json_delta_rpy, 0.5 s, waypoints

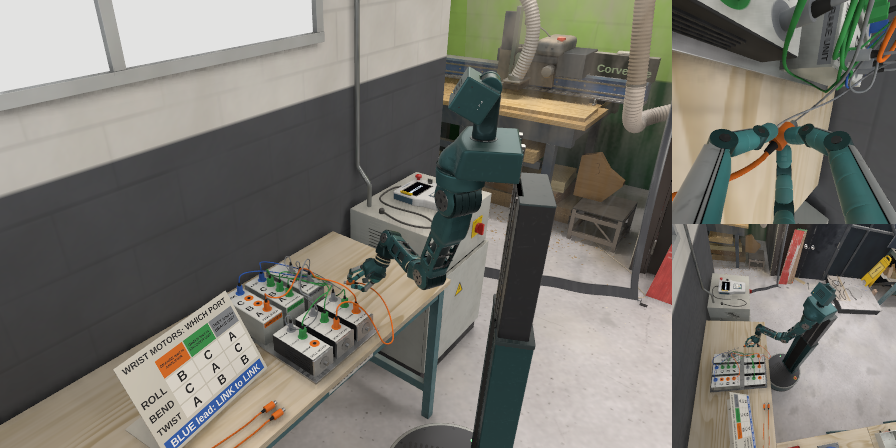R 443 -282 94, 74 -12 -66, 44 -66 62, 13, tips 0 -17 152, 8 5 148, -16 9 152. Base. Camera 86 1326 1252, 22 -85 -48, -97 -24 -2

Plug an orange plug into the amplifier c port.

{"arm": {"position": {"x": -10.8, "y": 1.1, "z": 69.9}, "rotation": {"roll": -26.6, "pitch": 11.1, "yaw": 14.3}, "grip": 0.00, "thumb": {"thumb_x": -1.0, "thumb_y": 10.0, "thumb_z": -4.0}, "index": {"index_x": -1.0, "index_y": 1.5, "index_z": -0.1}, "middle": {"middle_x": 13.1, "middle_y": -11.0, "middle_z": -9.0}}}
